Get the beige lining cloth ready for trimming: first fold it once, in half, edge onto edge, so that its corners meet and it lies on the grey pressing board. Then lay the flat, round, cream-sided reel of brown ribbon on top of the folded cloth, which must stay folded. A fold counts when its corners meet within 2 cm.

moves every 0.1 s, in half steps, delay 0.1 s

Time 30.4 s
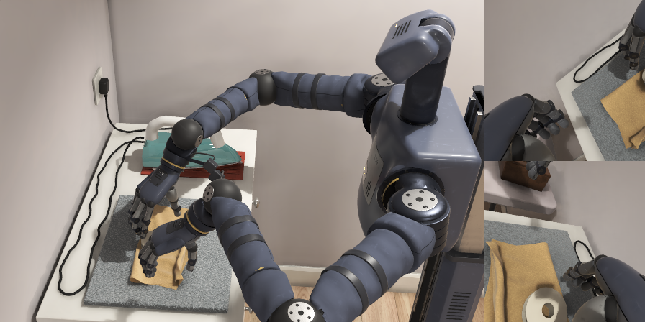C535 R459749540500600500427500431092t515493624i521601626m504600626r487601622l473599605e520705623 L471737489500600500600500495060t515491625i521415625m504416625r487416622l473414609e528695414

R530446546500532500500e521464545
R534454551500534500500
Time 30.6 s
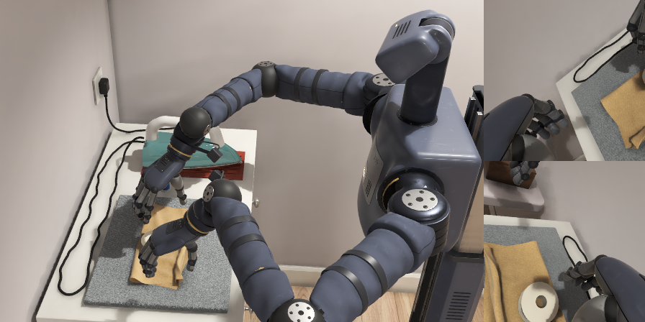C535 R462743544500600500420500440092t515493624i521601626m504600626r487601622l472600605e522701627 L471737489500600500600500495060t515491625i521415625m504416625r487416622l473414609e528695414

R537460554501534498500
R538466557501534498500
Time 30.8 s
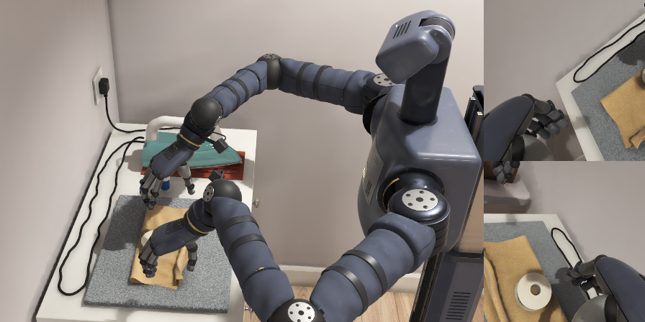C535 R466738550500600500413500450092t515493624i521601626m504600626r487601622l472600604e524698632 L471737489500600500600500495060t515491625i521415625m504416625r487416622l473414609e528695414

R538472557500534500500
R533478552500530500500
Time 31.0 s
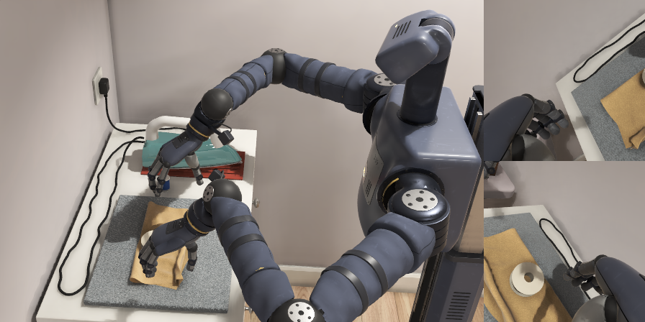C535 R470735556500600500407500462092t515493624i521601626m504600626r487601622l472600604e528696637 L471737489500600500600500495060t515491625i521415625m504416625r487416622l473414609e528695414

R529484544501524498500
R521490531501518498500
